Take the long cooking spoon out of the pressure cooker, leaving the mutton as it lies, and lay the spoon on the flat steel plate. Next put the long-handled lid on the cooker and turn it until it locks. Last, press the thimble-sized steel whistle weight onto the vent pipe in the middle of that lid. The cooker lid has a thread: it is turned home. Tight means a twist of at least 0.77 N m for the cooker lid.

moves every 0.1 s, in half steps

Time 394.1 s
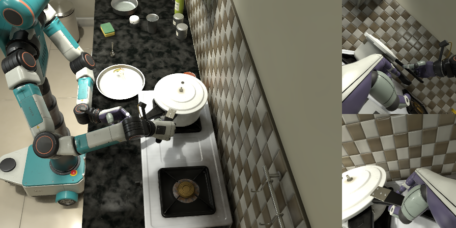C552 R513792468514569571598501479011t516521622i516562622m507533570r492529564l484532555e404782429 L470801470565500424427526437028t515485622i515420623m506464587r491469578l482468570e407813569

R490496502502506500500
R481496505502512500500
R473496509502516500500
R468496512502522500500
R464496514502524500500
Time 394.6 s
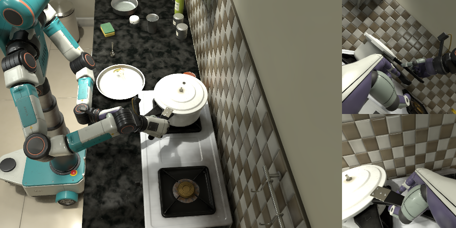C552 R507792470524571567594502465011t516521622i516561622m507533570r492529564l484532555e397779425 L470801470565500424427526437028t515485622i515420623m506464587r491469578l482468570e407813569

R464496516504522499500
R468496516504520499500
R470496517504520499500
R471496519502520498500
R473496519502518498500 L500498498
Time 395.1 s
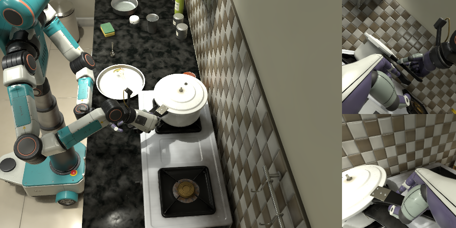C552 R500792475536571561585501447011t516521622i516562622m507533570r492529564l484532555e390777421 L470801470565500424427526437028t515485622i515420623m506464587r491469578l482468570e407813569

R475496519504518499500
R477496520504518499500
R479496520504516499500
R481496518504514497500 L502498498
R483494517502514498500
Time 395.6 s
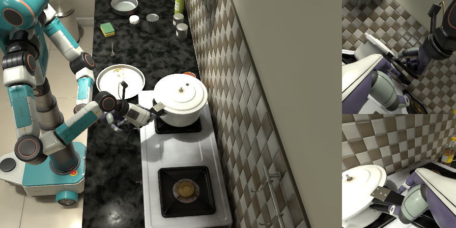C552 R495792479544570556577502436011t516521622i516562622m507533570r492529564l484532555e389780422 L470801470565500424427526437028t515485622i515420623m506464587r491469578l482468570e407813569

R486494515502512500500
R490494512504508497500
R491494510504506497500t501537482i506469487 Li500499499
R493494507502504498500
R495494505502502498500
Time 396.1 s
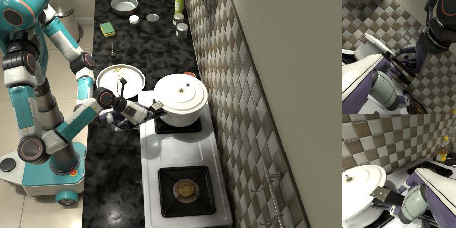C552 R493792481548571552572502431011t516521622i516562622m507533570r492529565l484532555e390783424 L470801470566500424427526437028t515485622i515420622m506464587r491469578l482468570e407813569

L499498496
Li499499500e508492499
hold
Li499500501
hold
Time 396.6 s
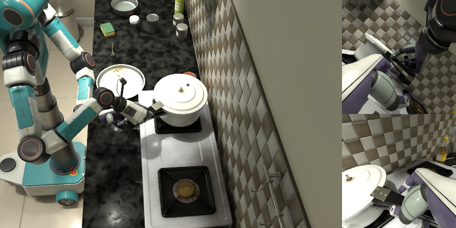C552 R493792481548571552572502431011t516522622i516562622m507533570r492529565l484532556e390783424 L470801470566500425427526437028t515485622i515420623m506464587r491469578l482468570e407812569

L502498498
R497494505500502502500
R499494504493500509500
R500492502488498514500
R502492500489498516500t502535484i506466486
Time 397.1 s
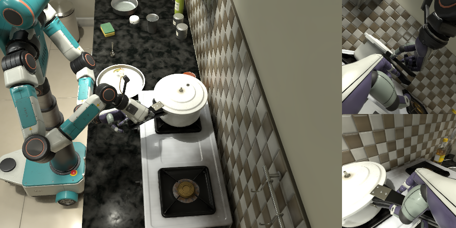C552 R494792481541578547572504431010t515523621i516563622m507533570r492529565l483532556e395783425 L470801470565500424427526437028t515485622i514420623m506464587r491469578l482468570e407812569

R502494500486498515500t500521493i503480494r500500499 Li500500499
Rt500502500i500498500r500501500l501500500
Rt500499500i500501500r500500501 Li501500500
Ri500501500r500500499
Rt501500499i500501500r500500499
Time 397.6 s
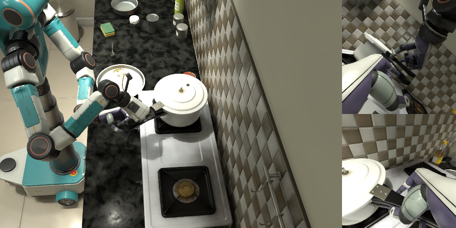C552 R494792481537582544572504431014t515520621i515565623m507533570r492529565l484532555e399782427 L470801469565500424427526437028t515485622i516420623m506464587r491469578l482468570e408812569

Ri500501500r500500499
Rt501497499i500505500m500500501r500500501l500500501
Rt500495500i500511500m500502505r500500505l500499505
Rt500493501i500512500m499501510r500499506l499500507
Rt499497501m499500509r500499506l499501510
Rt500501501m499502509r500500505l499500506
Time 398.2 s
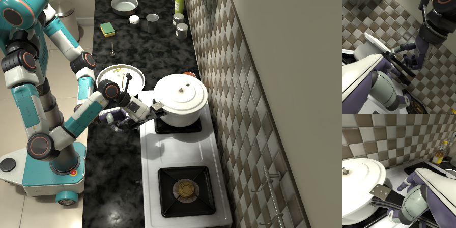C552 R494792481537582544572504431027t515514622i515578623m506534579r492528571l483531562e399782427 L470801469565500424427526437028t515485622i516420623m506464587r491469578l482468570e408812569

Rt500502500m500503507l499500503
Rt500502500r500501502l500500505
Rm500501503r499503504l500501506
Rl500501504
R498492500m500500501r500501501l500501502 L493498507
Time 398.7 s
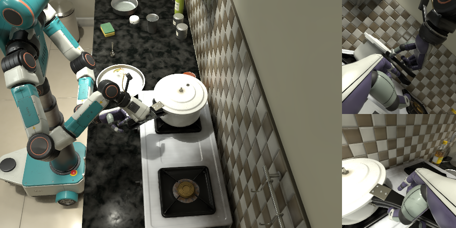C552 R494792481537582544572504431026t515516622i515579623m506536586r491531578l482532570e399782427 L470801469565500424427526437028t515485622i516420623m506464587r491469578l482468570e408812569

R496476503r500501500l500501501 L481498521
R492458501r500500499 L472500535
R487448496 L469502542
R482440481 L469506546505502503500t500498500i500502500
R475434460 L476512547512506508500t500496500i500504500e501514563
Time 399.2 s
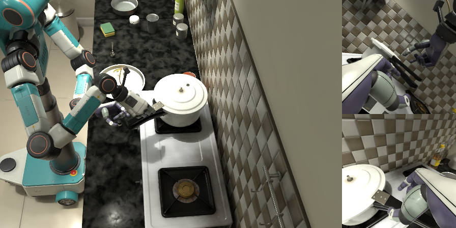C552 R492783480537582544572504431026t515516622i515579623m506536586r491532578l482532570e400778425 L464802477565501424426526438028t515485622i516420623m506464587r491469578l482468570e405817579

R471442450 L483516543514508510500e506508560
R477466451 L491514532514508510500i500504500
R484486454e448446470 L498512523514506510500i500504500
R488490453e444432471 L501512520514506508500t500499500i499503500
R486490456e457462483 L499514520514506508500t500498500
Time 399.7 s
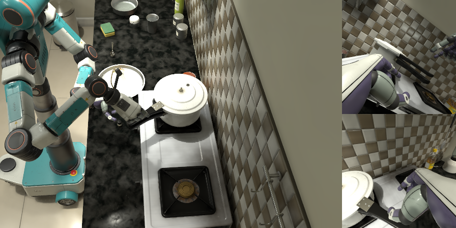C552 R486772465537582544572504431026t515516622i515579623m506536586r491532578l482533570e386762417 L461807487558519421419527447021t515481622i516426623m506464587r491469578l482468570e407818591

R483488446e469536499 L500516526516508511500t500499500i500502500r500500499
R480490430 L503520530519510515500t500494499i501507499m500501498r500500498l501500499
R476492419 L504524534523510516500t500498500i500500499m500500499r500499500l501500500
R474490417498500500500 L499526541525512518500i500498500l500500501e519482553
R477490425 L498528549528514520500e522476559
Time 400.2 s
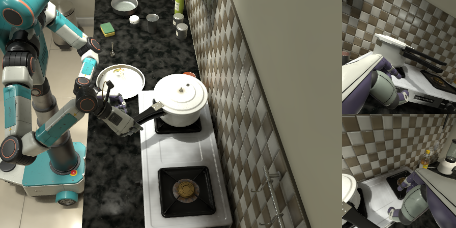C552 R480769446537582544573504431026t515516622i515579623m506536586r491532578l482533570e379776419 L460814496547541422411524460016t515478622i515429622m506464586r491468578l482468570e410816603

R484492444 L497528553528514520500e522472559
R490496467 L493526556528512520500e520470559
R496498487 L490526561530512521500e518466560
L489526565530514521500e515464562
L487526567528514520500e513462563
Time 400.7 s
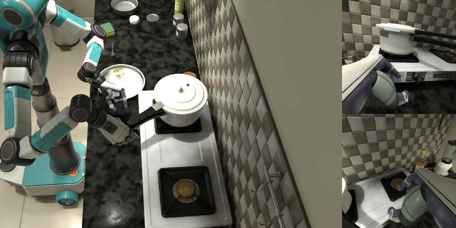C552 R478768438537582544573504431026t515516622i515579623m506536586r491532578l482533570e378780420 L458822513526569432404514477018t515478622i516427623m506464586r491468579l482468571e415807620

L487532563528514520500e509462555
L487544555528514522500e507468543
L488560539525512518500e504482524
L494572511518508513500
L498570490512504508500
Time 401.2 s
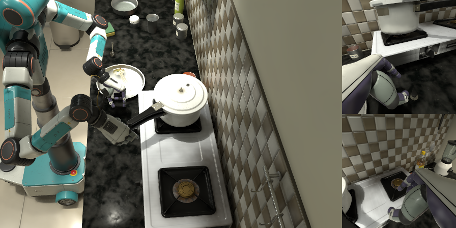C552 R478768438537582543572504431026t515516622i515579623m506536586r491532578l482533570e378780420 L454837525507585448401502490018t515478622i516427623m506464586r491468579l482468571e416802629

L499554482e496514478
L499532484
L501512494500500500500
hold
L500498500
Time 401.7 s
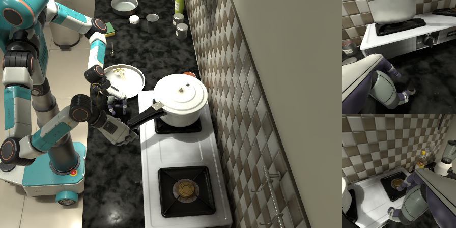C552 R478769438537582543572504431026t515516622i515579623m506536586r491532578l482533570e378780420 L454846522505587450400500490018t515478622i516427623m506464586r491468579l482468571e416804626

hold
L499506496
L500518488
L499526484
L501528484
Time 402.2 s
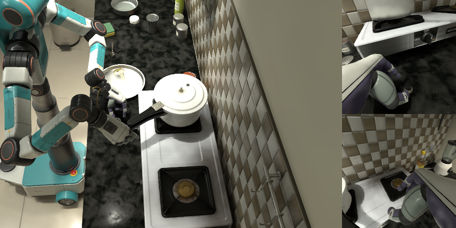C552 R478769438537582543572504431026t515516622i515579623m506536586r491532578l482533570e378780420 L454850519505587450400500490018t515478622i516427623m506464586r491468579l482468571e415806623

R498498500 L502524486
L500520488
L500518490
L500516490e502504489
L501512492
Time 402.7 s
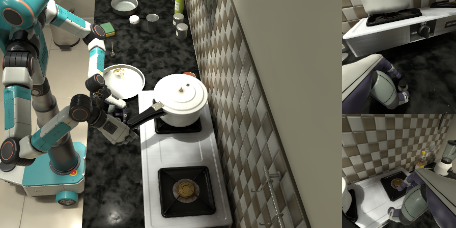C552 R478768438537582543572504431026t515516622i515579623m506536586r491532578l482533570e378780420 L455855516505587450400500491018t515478622i516427623m506464586r491468579l482468571e414808619

hold
hold
L498500502t500499500
Lt500495500i500504500
hold
Lt500496500i500505500
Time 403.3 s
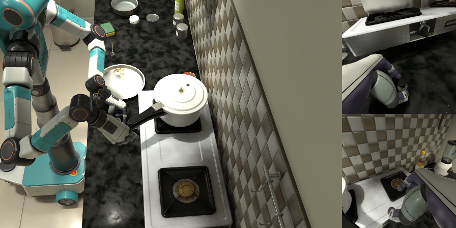C552 R478768438537582543572504431026t515516622i515579623m506536586r491532578l482533570e378780420 L455856516505587450400500490013t515474622i516430623m506464586r491468579l482468571e414809619

Lt500496500i500505499
Li500505499
Lt500496500
Lt500496500i500499500
Lt499496500
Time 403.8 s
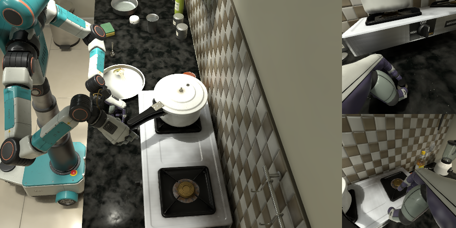C552 R478768438537582543572504431026t515516622i515579623m506536586r491532578l482533570e378780420 L455856516505587450400500490005t516469622i516435622m506464586r491468579l482468571e414809619

Lt499496500i499498501
Lt499498500
Lt500501500i500501500
Li500504500
hold
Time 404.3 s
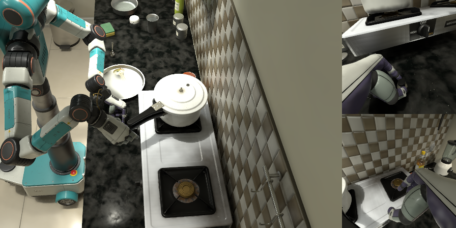C552 R478768438537582543572504431026t515516622i515579623m506536586r491532578l482533570e378780420 L455856516505587450400500490004t515468622i515434623m506464586r491468579l482468571e414809619

hold
Lt500499500i500499500
Lt502487496i502512498m500501499r500501498l501500499
Lt503476490i504523493m500502496r500501496l502501496
Lt503474488i504526491
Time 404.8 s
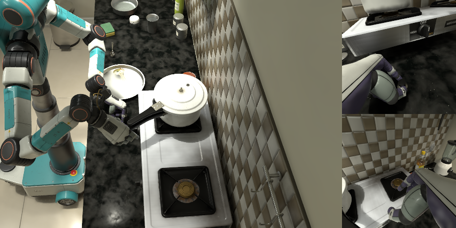C552 R478768438537582544572504431026t515516622i515579623m506536586r491532578l482533570e378780420 L455856516505587450400500490000t515466622i516438622m506465585r492469577l482468569e414809619

L500496500t503472487i504527490m500502496r500501496l502501496
L500478500t504472487i502528489m500502496r500501496l502500496
L500454500t508473487i499528488m501501496r500501496l501501496
L502428500t512473487i502528489m501501496r500501496l501501496e523472504
L504408501500498500500t512470485i504529488m500501496r500501496l501501496e531464503
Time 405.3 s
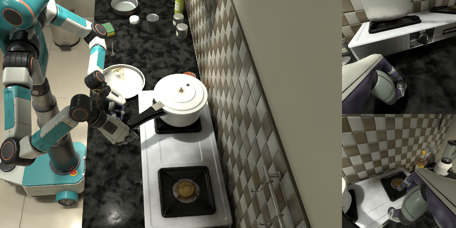C552 R478768438537582544572504431026t515516622i515579623m506536586r491532578l482533570e378780420 L455847516505587450400500490000t512466622i516439622m507467579r492470572l484470563e417806620

L509396503t510466482i506531487m500501496r500501496e533460500
L511394504500496500500t508464480i507534485m500501496r500501496e534458496
L511392504500496500500t506464480m500501496r500501496l500499499e535456492
L511392504500496500500t506465480m500500496r500500496l500499499e535456490
L513392504500496500500r500500496l500499499e534452486
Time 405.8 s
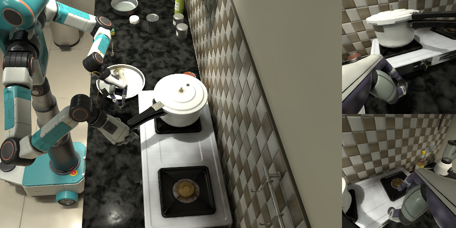C552 R478768438537582544572504431026t515516622i515579623m506536586r491532578l482533570e378780420 L458818517507586450401500487000t516465622i516439622m507468573r492471567l484470558e426794619

L513392504502496500500e534448484
L513392504500496500500m500500498r500500497l500499499e531446482
L515394504500494500500e531442480
L525396502500494500500
L535400502500494500500e528430485
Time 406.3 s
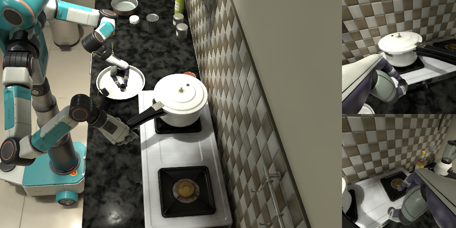C552 R478768438537582543572504431026t515516622i515579623m506536586r491532578l482533570e378780420 L463788518509587451402500482000t516465622i516439622m507468570r492471564l483469556e435779614

L548408498500496500500e527412491
L566416495500494500500e522422486
L582434492500494500500e515446479
L591452488500494500500e511460472
L599468487500494498500e509470468
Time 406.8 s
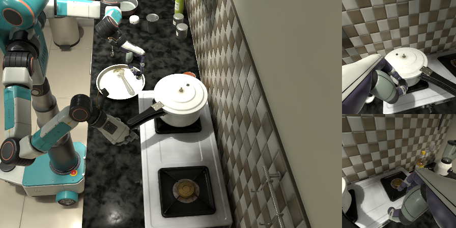C552 R478768438537582543572504431026t515516622i515579623m506536586r491532578l482533570e378780420 L482768516511587452403499477000t516465622i516439622m507468570r492471564l483469556e440761609

L603482484500494498500e506478464
L605492484500494498500e505480457
L605498484500494498500e504480451
L603502484500494498500e502470451
L599504485e501448449
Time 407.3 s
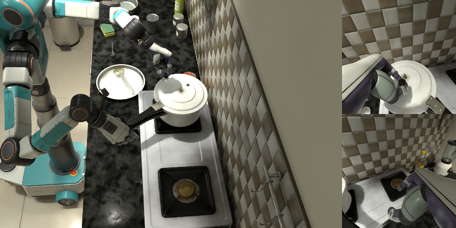C552 R478769438537582543572504431026t515516622i515579623m506536586r491532578l482533570e378780420 L511766512513587453404499472000t516465622i516439622m507468570r492471564l483469556e442753596

L585506489500496498500e498450452
L564512493499496496500e496460462
L538522496499496496500e496476478
L518528499e499494492
L506522501e500504500
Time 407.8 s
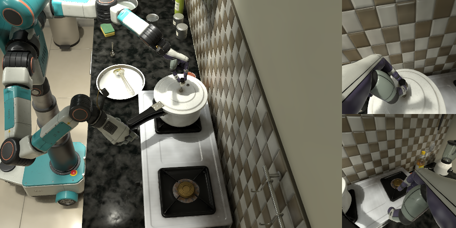C552 R478768438537582543572504431026t515516622i515579623m506536586r491532578l482533570e378780420 L526770510515587453405500470000t516465622i516439622m507468570r492471564l483469556e441744587

Le502500500
hold
hold
L498500500
hold
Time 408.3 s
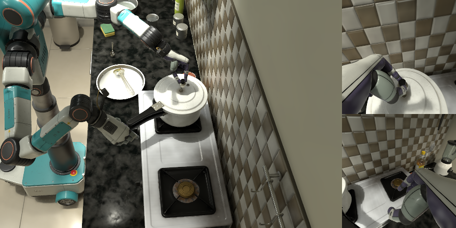C552 R478768438537582543572504431026t515516622i515579623m506536586r491532578l482533570e378780420 L526772510516587453405500469000t516465622i516439622m507468570r492471564l483469556e441744587

L498502500498500502500
L498504502499500504500
L498508502499500506500e498492500
L498510502497500509500t505465480i507534484r500500498e498488500
L498508502e498494502
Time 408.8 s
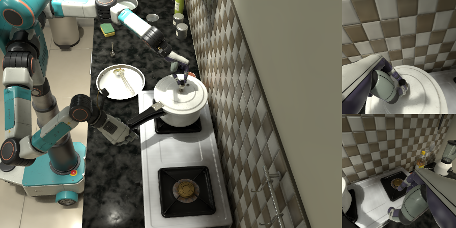C552 R478769438537582543572504431026t515516622i515579623m506536586r491532578l482533570e378780420 L526774510511587451405495469000t516465622i516439622m507468570r492471564l483469556e441743587

L498506502
L498508502
L500510502500500502500
L500510500
L498510500
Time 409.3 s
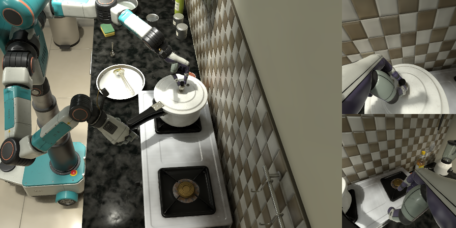C552 R478768438537582543572504431026t515516622i515579623m506536586r491532578l482533570e378780420 L526776511510587451405494469000t516465622i516439622m507468570r492471564l483469556e441744587

L498514500
L500518498
L497522496
L502500500500500500500t503466481i507535484
L502490498
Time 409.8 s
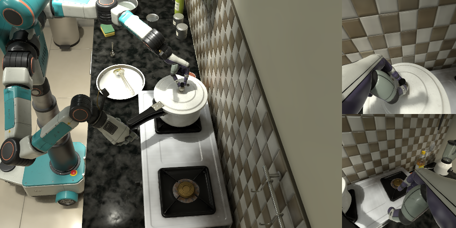C552 R478769438537582544572504431026t515516622i515579623m506536586r491532578l482533570e378780420 L526777510510586451405494469000t517465622i516438622m507468570r492471564l483469556e441745587

L498488500
hold
hold
hold
hold
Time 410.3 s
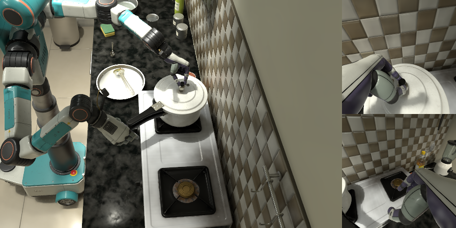C552 R478768438537582544572504431026t515516622i515579623m506536586r491532578l482533570e378780420 L526776510511586451405494469000t516464621i516438622m507468570r492471564l483469556e441745587

L498502500
L496508499
L496512499
L498512500
L500512500
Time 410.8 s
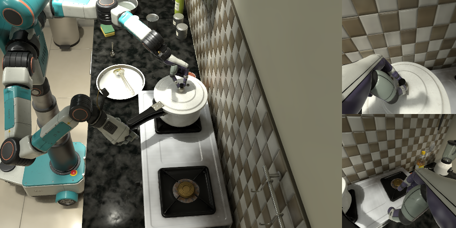C552 R478768438537582543572504431026t515516622i515579623m506536586r491532578l482533570e378780420 L526779510511586451405495469000t516464621i516438622m507468570r492471564l483469556e441746588

L498512500
L498514500
L498516500
L498518500
L500520500503500504500
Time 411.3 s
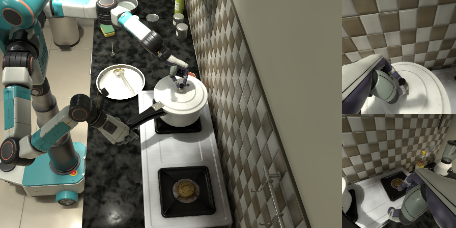C552 R477768438537582543572504431026t515516622i515579623m506536586r491532578l482533570e378780420 L526779510512586450405495469000t516464621i516438622m507468570r492471564l483469556e441747588

hold
L498522498
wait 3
L500520498
Lt503474487i505528489
Lt501490497i502510498r500500499
Lt500501500i500499500r500500501
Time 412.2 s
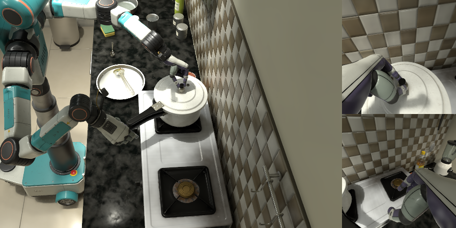C552 R477768438537582543572504431026t515516622i515579623m506536586r491532578l482533570e378780420 L526779510512586451405495469000t516464621i516438622m507468570r492471564l483469556e441747588

Lr499500500
Li499499500r500500499
Lt499500499i499498500r500500499
L498518498t499502499i499496500
Lt499508500i499491501m500499505r500500503l500501504
Lt498513500i498485500m500499506l499500505
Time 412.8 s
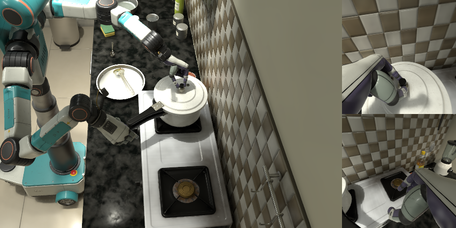C552 R477768438537582543572504431026t515516622i515579623m506536586r491532578l482533570e378780420 L526780511512586451405495469002t516469621i517437622m507468571r492471565l483469557e441747588

Li498481500m500497513r499499509l500501508
Lt500506500i499490499r499499506l500499508
Lt500501501i500499500l500499504
L498494502i500505500m499499503r500499503l500499502
L497482509i500506500m499499503r500499503l500499502
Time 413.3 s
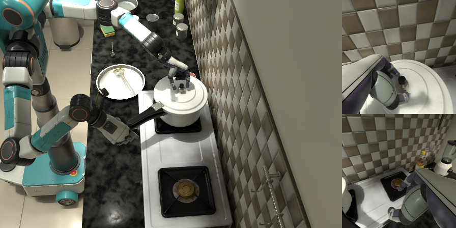C552 R478768438537582543572504431026t515516622i515579623m506536586r491532578l482533570e378780420 L525782510510587451405494469021t515480622i515422623m507465584r492470573l482469565e441747588

L493466519i500504500e502474524
L487456529m500499502r499499503l500499505e501460540
L480452536e500462547
L467448544l500499502
L456442552l500500501
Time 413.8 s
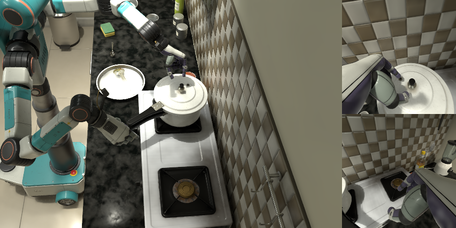C552 R478768438537582544572504431026t515516622i515579623m506536586r491532578l482533570e378780420 L521770518511587451405494469019t515479622i515426623m506464586r491469578l482468570e441739599

L449440557
L450444553
L462456541
L474470527
L486486513
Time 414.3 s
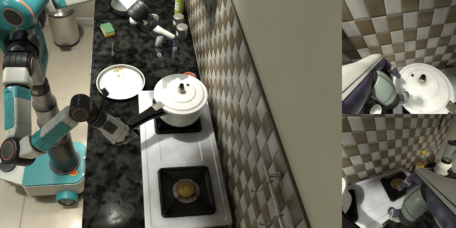C552 R478768438537582544572504431026t515516622i515579623m506536586r491532578l482533570e378780420 L510757531511587451405494469019t515479622i515426623m506464586r491469578l481468570e438733616

hold
hold
hold
hold
hold
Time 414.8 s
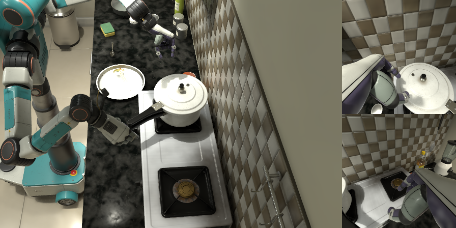C552 R478768438537582543572504431026t515516622i515579623m506536586r491532578l482533570e378780420 L509757531510587451405494469019t515479622i515426623m506464586r491469578l481468570e438733616

hold
hold
hold
hold
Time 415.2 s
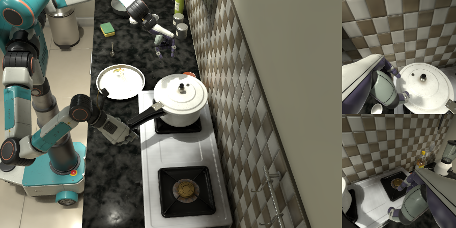C552 R478768438537582543572504431026t515516622i515579623m506536586r491532578l482533570e378780420 L509757531510587451405494469019t515479622i515426623m506464586r491469578l481468570e438733616

hold
hold
hold
hold
hold
L500498502
done
